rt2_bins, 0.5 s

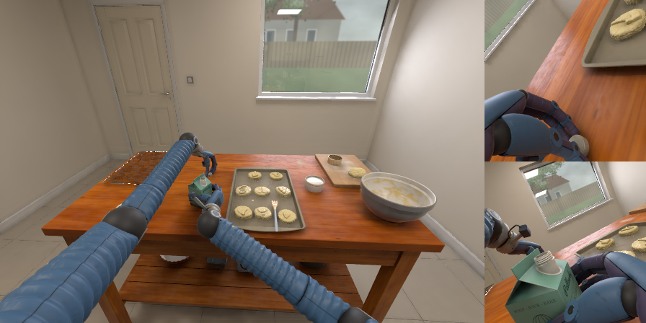R 816 224 55, 65 69 -31, 75 -65 12, 74, tips 14 -2 144, 23 86 143, 6 86 143, -11 88 138. L 1061 243 16, 0 0 -100, -87 50 0, 28, tips 15 -20 144, 24 -63 143, 6 -62 142, -9 -32 71. Camera 111 8 566, 89 5 -45, 5 -100 0

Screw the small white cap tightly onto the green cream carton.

0 128 128 128 128 128 128 126 128 128 128 128 128 128 128 128 128 128 128 128 128 128 135 128 128 128 236 129 110 127 127 136 124 127 135 124 128 128 123
